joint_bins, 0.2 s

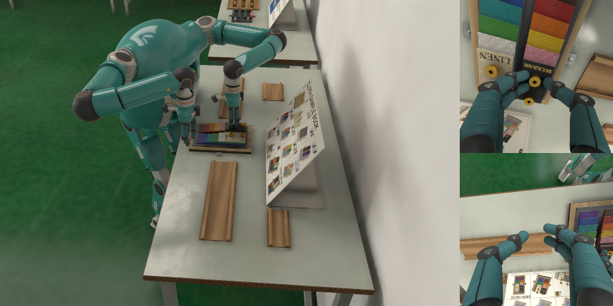R joints 93 79 -52 116 102 -100 -64, 434 -246 997, 0 1 -100, -57 82 0, 23, tips 0 -21 145, 12 19 146, -12 20 147. L joints 106 43 -74 112 -88 89 -130, 403 23 913, 0 0 -100, -75 66 0, 22, tips 0 20 145, 12 -19 146, -12 -19 147. Torso joints 430. Base. Camera 1231 -956 1813, -50 58 -64, 75 66 1

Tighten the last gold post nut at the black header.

128 128 128 128 128 128 128 48 128 128 128 128 128 128 128 128 128 129 128 128 127 129 128 206 46 128 128 128 128 128 128 128 128 128 128 128 128 128
